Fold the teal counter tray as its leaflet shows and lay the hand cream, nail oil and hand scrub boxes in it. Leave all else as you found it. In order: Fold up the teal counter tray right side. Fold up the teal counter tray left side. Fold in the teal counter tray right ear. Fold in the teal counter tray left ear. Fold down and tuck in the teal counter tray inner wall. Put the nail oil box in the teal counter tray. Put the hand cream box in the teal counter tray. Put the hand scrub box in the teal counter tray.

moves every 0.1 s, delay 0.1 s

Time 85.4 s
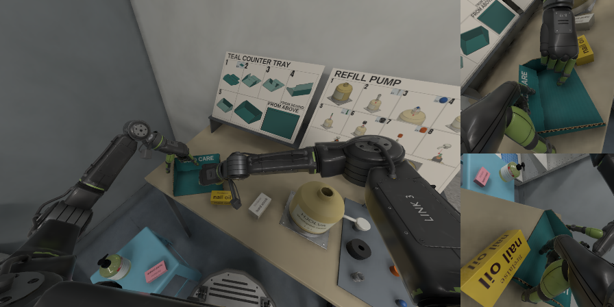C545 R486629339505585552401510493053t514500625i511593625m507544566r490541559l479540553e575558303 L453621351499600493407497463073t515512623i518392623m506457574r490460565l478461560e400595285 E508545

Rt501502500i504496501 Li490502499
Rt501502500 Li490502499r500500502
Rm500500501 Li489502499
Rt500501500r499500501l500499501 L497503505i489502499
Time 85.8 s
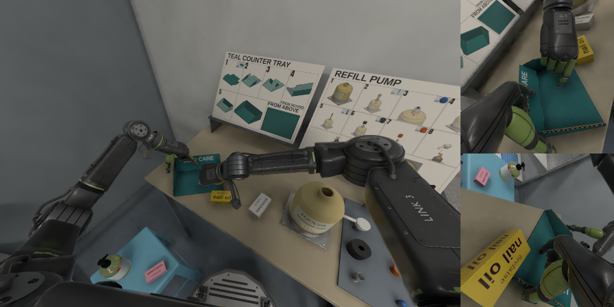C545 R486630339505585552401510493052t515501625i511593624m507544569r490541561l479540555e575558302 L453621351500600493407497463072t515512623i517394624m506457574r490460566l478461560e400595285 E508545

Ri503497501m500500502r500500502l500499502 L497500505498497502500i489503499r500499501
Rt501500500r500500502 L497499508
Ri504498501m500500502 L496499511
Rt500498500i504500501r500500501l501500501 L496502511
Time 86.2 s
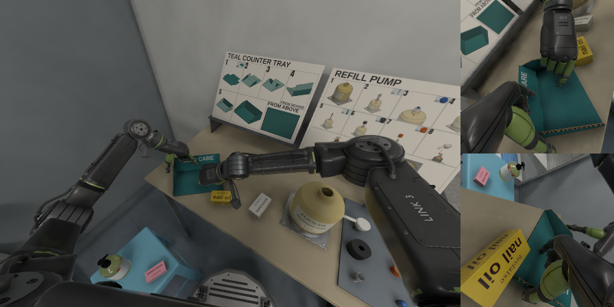C545 R486630339505585552401510493052t515502625i511594624m507544570r490541563l478539557e575558302 L453621351499600491407496463071t515512623i515395624m506457574r490460567l478461560e401595286 E508545

Rt500497500i504500501m500500503r500500502l500500502 L497505509r500500499
Ri505500502l500500502 L497506507i491497497
Rt500498500i506500502r500500502 L497507507501495502500i491496497
Ri507499502 Li491495496
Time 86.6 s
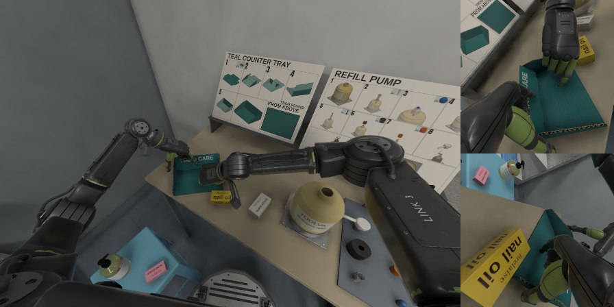C545 R486630340506585553401511494056t515499625i511596625m507544574r490541565l478539559e575558303 L453621352500600491407496464069t515512623i515399625m506457574r490460566l478461560e401595287 E508545

Li491494496
Ri508499501
Ri509499501 Li491493495
Ri510499501 Li491492495
hold
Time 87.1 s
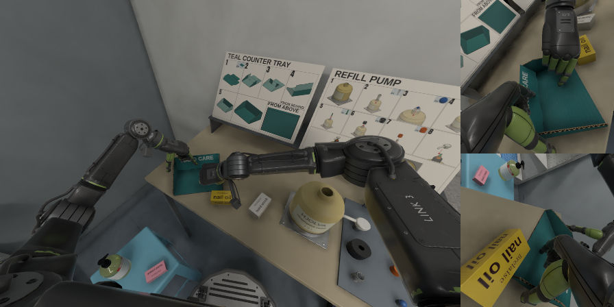C545 R486630340506585553401511494057t515498625i511595625m507544574r490541566l478539559e576558303 L453621353500600492407497463070t515512623i515398625m506457574r490460566l478461560e401595286 E508545

Ri511499501 Li491491494
Ri512499501 Li491490494
Ri513499501 Li491489493
Ri513498501
Ri514498501 Li491488492
Li491487492
Ri514498502
R503513495 L499505506500496502500i490486491
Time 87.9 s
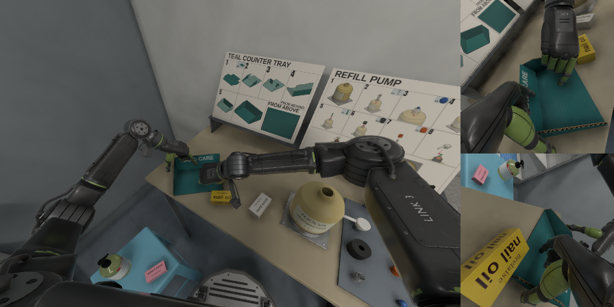C545 R486629340506585553401510495057t515498625i513596625m507544574r490541566l478539559e576558303 L453622352500600492407497463071t515512623i515396624m506457574r490460566l478461560e401595286 E508545

Ri514498502 Li490486491
Ri514497502
hold
Ri515497501
hold
L499506507500496502500
L498508506502497502500
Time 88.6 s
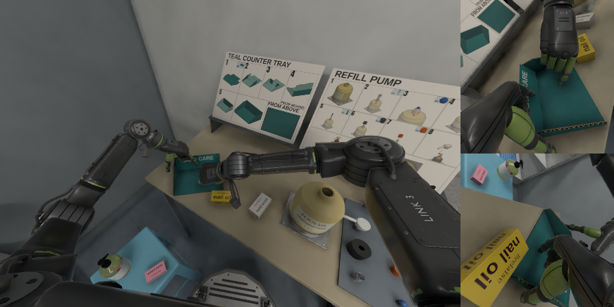C545 R486629340506585553401510495057t515498625i515595625m507544574r490541566l478539559e576558302 L453622352499600492407497463071t515512623i515396624m506457574r490460566l478461560e401595286 E508545

L497511506504497502500
L497514506506496503500
L497516505506495503500
L497517505506495503500
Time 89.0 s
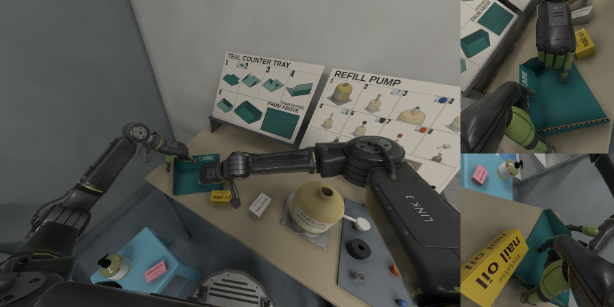C545 R486629340506585553401510495057t515498625i516596625m507544574r490541566l478539559e576558303 L452623353498600502407499464071t515512623i516395624m506457574r490459566l478461560e399596284 E508545

Ri513496502 L497517505506496503500
L497515506506496503500
Ri513495502 L497512506506496503500r500501500
L498511506506496502500
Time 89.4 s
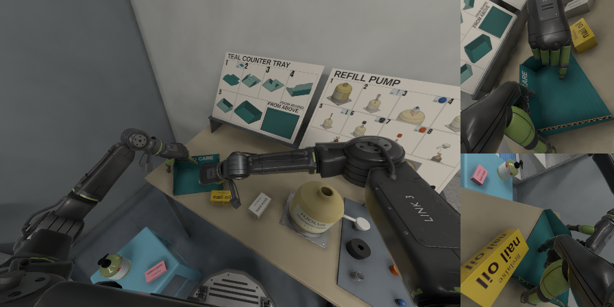C545 R486629340506585553401510495057t515498625i515596626m507544574r490541566l478539559e576558303 L452624354496599515407502464071t515512623i516395624m506457574r490459566l478461560e397597279 E508545

Ri512496501 L498510507506496502500
Ri512496501 L497509507505496502500i489487491r500501499
L497508507504496501500
L497507508502495501500
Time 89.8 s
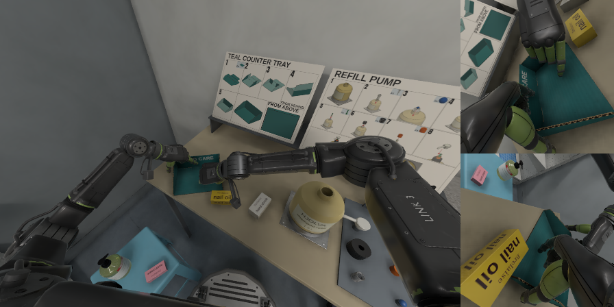C545 R486629340505585553401510495057t515498625i515595626m507544574r490541566l478539559e576558303 L452624354495597525407504465071t515512623i516395624m506457574r490459566l478461560e395598275 E508545

L497507507i489488491r499502499
L498509506498495500500
L498510505496496500500
L498512504492496500500i488488491r500501498
